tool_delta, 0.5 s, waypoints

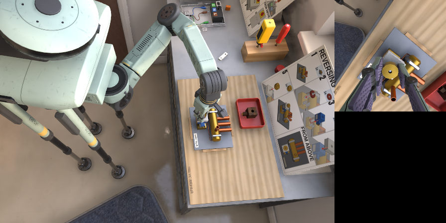R 141 949 406, 0 100 0, 74 0 67, 28. Base. Camera 1053, 0 92 40, 100 0 0

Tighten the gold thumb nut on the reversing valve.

R499500500500500546493 B500500500
